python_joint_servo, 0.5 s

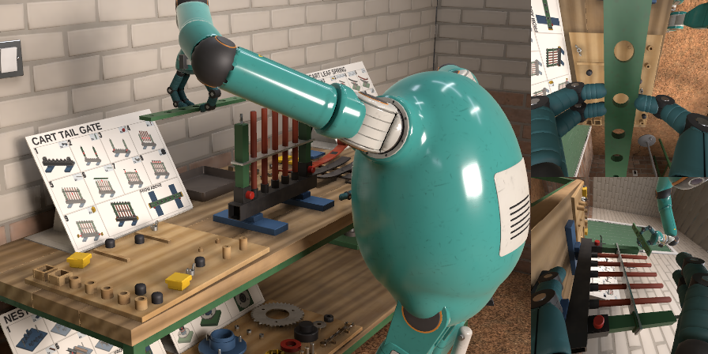R joints 69 81 -124 116 45 70 -10, 288 -174 961, 23 95 21, -23 -16 96, 126, tips 0 -75 146, 12 74 147, -12 74 147. L joints 114 77 -77 94 -66 104 -134, 440 280 1183, 0 0 -100, -100 -2 0, 28, tips 0 24 129, 12 -21 130, -12 -21 130. Torso joints 482. Base. Camera -721 1568 1523, 58 -77 -28, -80 -60 -1
right.servo_j([1.211, 1.407, -2.166, 2.033, 0.786, 1.226, -0.182])
right.gripper.move(0.126)
right.move_thumb(0.000, -0.075, 0.146)
right.move_index(0.012, 0.074, 0.147)
right.move_middle(-0.012, 0.074, 0.147)
left.servo_j([1.990, 1.339, -1.345, 1.639, -1.149, 1.824, -2.334])
left.gripper.move(0.028)
left.move_thumb(0.000, 0.024, 0.129)
left.move_index(0.012, -0.021, 0.130)
left.move_middle(-0.012, -0.021, 0.130)
torso.move(0.482)
base.move(0.000, 0.000, 0.000)

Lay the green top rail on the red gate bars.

right.servo_j([1.202, 1.397, -2.168, 2.024, 0.789, 1.230, -0.181])
left.servo_j([2.016, 1.185, -1.333, 1.647, -1.119, 1.792, -2.167])
left.gripper.move(0.013)
left.move_thumb(0.000, 0.006, 0.119)
left.move_index(0.012, -0.005, 0.123)
left.move_middle(-0.012, -0.005, 0.122)
torso.move(0.484)
